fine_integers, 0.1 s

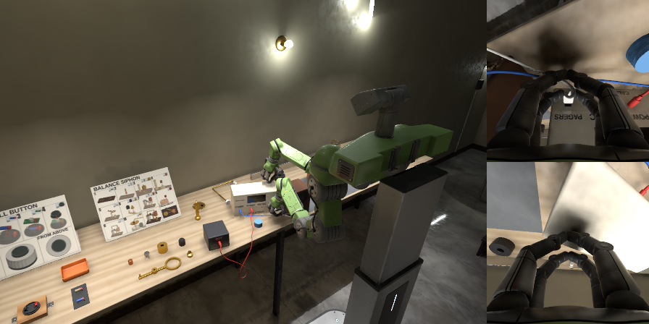R 702 17 169, 26 4 -97, -18 98 0, 0, tips 19 -5 145, 18 4 146, -18 5 146, -18 -5 146. L 546 62 41, 34 -9 -94, 32 95 2, 0, tips 18 4 145, 18 -6 146, -18 -12 146, -18 16 146. Base. Camera -576 934 1085, 77 -45 -45, -51 -86 -1
70160,1701,16902,-2593,28665,284,0,1878,-523,14543,1842,408,14557,-1842,502,14562,-1842,-461,14568,54585,6231,4110,4604,27434,-530,0,1839,372,14503,1842,-585,14560,-1842,-1187,14553,-1842,1563,14588,0,0,0

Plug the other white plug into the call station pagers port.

70009,1764,15171,-2585,28704,328,0,1867,1646,13320,1842,-2777,12435,-1842,-2581,12519,-1842,2620,12525,55367,6068,4009,4598,27435,-546,0,1839,-1608,13328,1842,2424,12560,-1842,1880,12752,-1842,-1628,12847,-6,-14,0
